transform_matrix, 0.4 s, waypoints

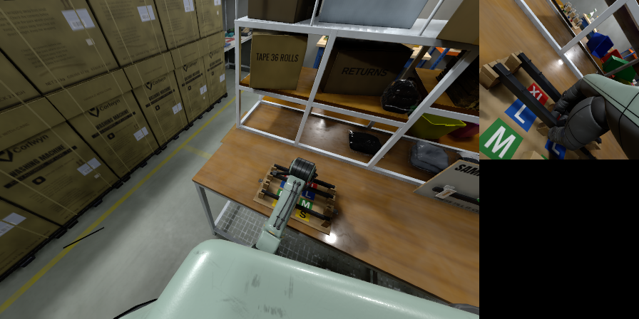R -111 -583 64, -21 3 -98, -16 -99 1, 12, tips 19 38 149, 31 70 150, 8 69 150, -14 51 68. Base. Head -75 48. Camera 51 -76 725, 18 -65 -74, -96 -26 0
matrix: 0.964 -0.162 -0.210 -0.111 -0.159 -0.987 0.028 -0.583 -0.212 0.006 -0.977 0.064; gripper: 0.012; thumb: 0.019 0.038 0.149; index: 0.031 0.070 0.150; middle: 0.008 0.069 0.150; ring: -0.014 0.051 0.068
base: 0.000 0.000 0.000
head: -1.304 0.834

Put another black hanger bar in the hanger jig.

matrix: 0.963 -0.161 -0.215 -0.107 -0.159 -0.987 0.027 -0.582 -0.217 0.009 -0.976 0.085; gripper: 0.032; thumb: 0.019 0.031 0.149; index: 0.031 0.081 0.150; middle: 0.008 0.085 0.150; ring: -0.013 0.049 0.078
